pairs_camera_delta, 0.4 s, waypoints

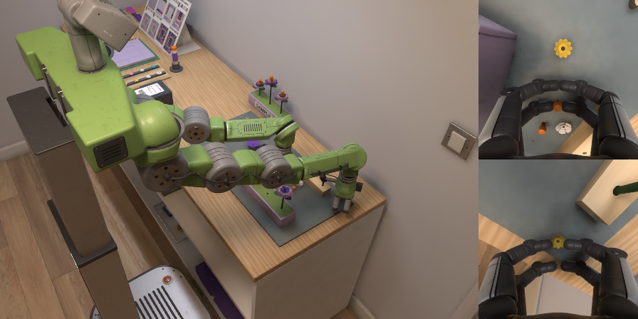R 365 168 1517, 2 71 71, 32 -68 67, 14, tips 19 -15 130, 18 15 130, -18 11 129, -18 -10 129. L 156 73 1619, 0 72 69, 52 -59 62, 0, tips 18 8 130, 18 -5 130, -18 -13 130, -18 13 130. Base. Camera 1180, 0 -72 -69

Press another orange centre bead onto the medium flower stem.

R: position x=-1 y=-3 z=-2 grip=-14 thumb thumb_x=+0 thumb_y=+2 thumb_z=-1 index index_x=+0 index_y=-4 index_z=-2 middle middle_x=+0 middle_y=+0 middle_z=+0 ring ring_x=+0 ring_y=-1 ring_z=+0 | L: position x=+0 y=+0 z=+0 thumb thumb_x=+0 thumb_y=-2 thumb_z=-1 index index_x=+0 index_y=+3 index_z=-2 middle middle_x=+0 middle_y=+3 middle_z=-2 ring ring_x=+0 ring_y=-4 ring_z=-1 | base forward=+0 left=+0 turn_left=+0.0
